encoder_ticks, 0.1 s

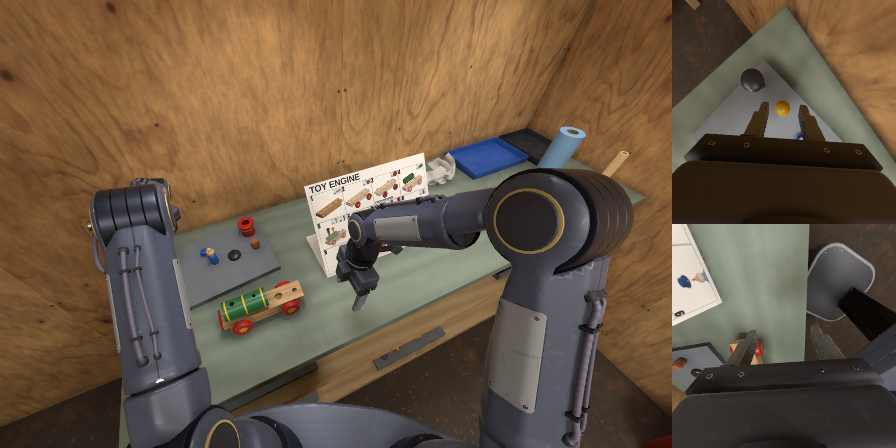R joints -28 43 -2 100 -9 47 94, 416 8 150, -9 15 -99, -87 -50 0, 76. L joints 15 54 -34 57 -5 48 48, 563 580 115, 8 33 -94, 97 -24 0, 42. Torso joints 596. Base. Camera 54 9 770, 69 6 -72, 9 -100 0
1728,2532,2023,3190,1946,2583,3117,76,2215,2660,1664,2701,1986,2594,2598,42,596,0,0,2048

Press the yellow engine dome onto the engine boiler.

1728,2532,2023,3189,1946,2583,3117,76,2215,2659,1664,2701,1987,2593,2598,42,596,0,0,2048
